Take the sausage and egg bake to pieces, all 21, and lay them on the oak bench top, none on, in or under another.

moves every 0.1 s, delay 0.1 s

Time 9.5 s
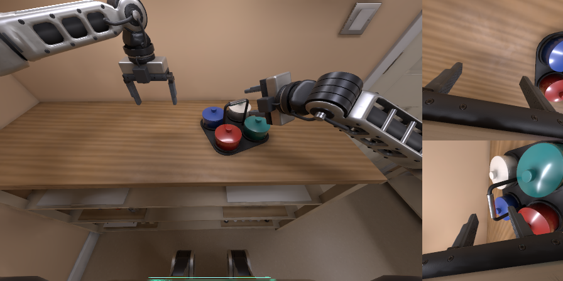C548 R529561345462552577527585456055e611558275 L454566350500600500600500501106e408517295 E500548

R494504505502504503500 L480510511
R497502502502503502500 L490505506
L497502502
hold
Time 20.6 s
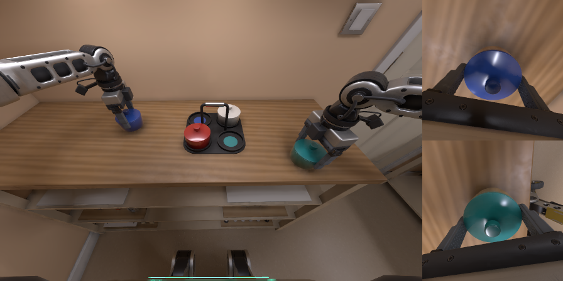C548 R577591318500600501513501401091e624522264 L420590359500600500480500598092e399528290 E500548

R500502500 L500502500
hold
L500500500
hold
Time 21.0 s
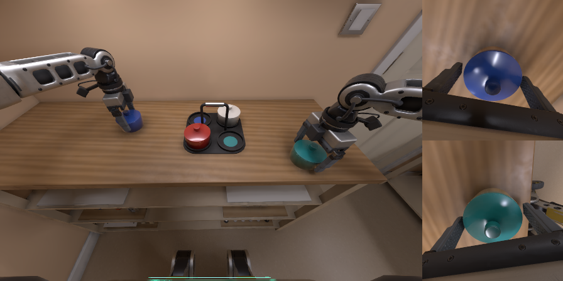C548 R577592318500600501513501401106e624522264 L419591359500600500480500598107e399528290 E500548

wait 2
R500489500e500492498 L499488500
R500476500e500490497 L499474500
R499463501 L503463498
R497460503500499500500 L510460497500503500500
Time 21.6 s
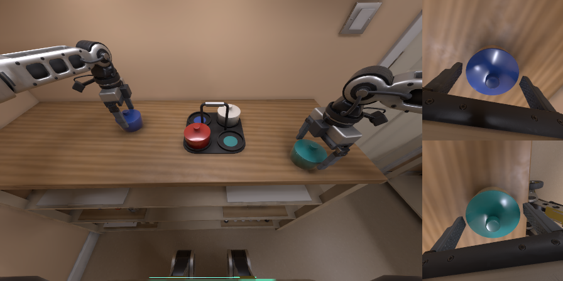C548 R577588318500600501513501401106e624520263 L419587359500600500480500598107e398525290 E500548

R487470512500491500500 L520472492500514500500
R476485521499481500500 L529488486500525500500e499491498
R468496527499476499500 L536499483500531500500e499495498
R464500530500474500500 L542502481500533500500e503497502
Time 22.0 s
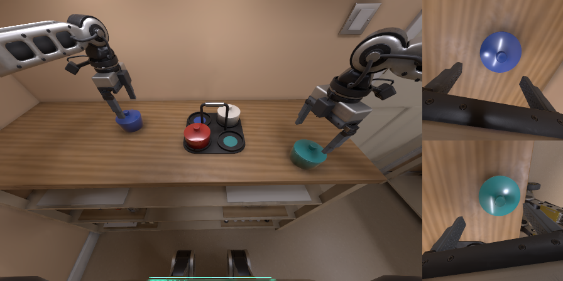C548 R572574323499600500528500404106e620515269 L427574355499600500500500600107e398520289 E500548

R462502532500474500500 L546502481499533500500
R462502533501474500500 L546501483499533500500
R462502532501474501500 L545502483499533499500
R463502530500474501500 L544503482500533499500
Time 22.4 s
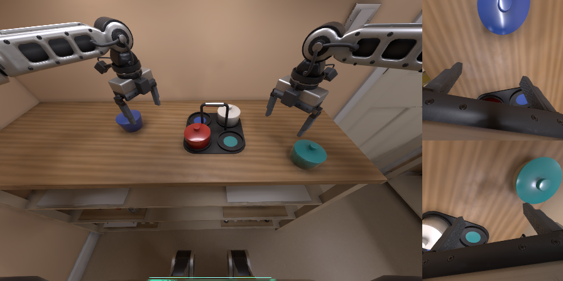C548 R555574337500600500563500422106e606512286 L447574347499600501549500587107e401519291 E500548

R463502528500474500500 L542502483500533500500
R463502528501474500500 L539500487500532500500
R464500529501474500500 L534500490499531500500
R464499530501475500500 L532501491499530500500
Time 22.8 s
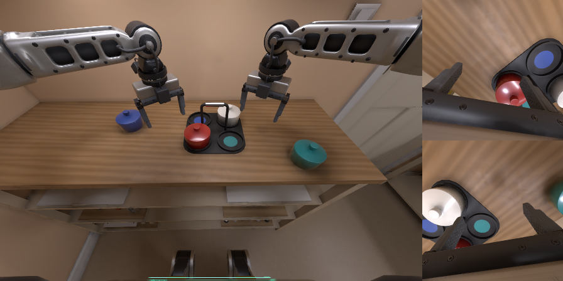C548 R538575349500600499588500453106e589514299 L466575340500600501585500552107e408520296 E500548

R465499530501476500500 L536502492500526499500
R467499529501477500500 L540503492500522499500
R474501523501482500500 L535502495500518500500
R483501516501487500500 L525500500500514500500
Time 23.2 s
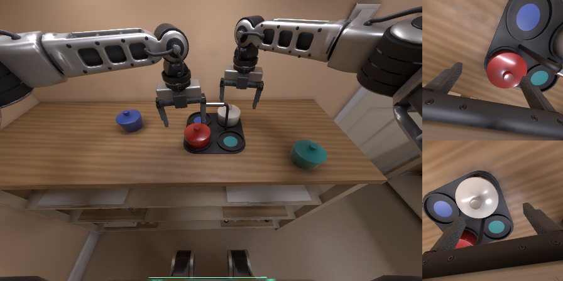C548 R523575362500600499599500489106e568518306 L482576336500600500599500514107e419521301 E500548

R492501509 L513499501500508500500
R498500504501498500500 L504499500
hold
hold
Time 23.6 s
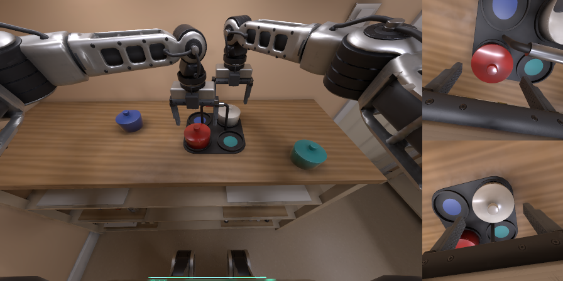C548 R518575366500600500600500501106e559519307 L489576336500600500600500500107e425521303 E500548

R500510500 L500510500
R500520500 L500521500e498508500
R501527500 L499527499e498508500
R501528500 L499527499e498511500
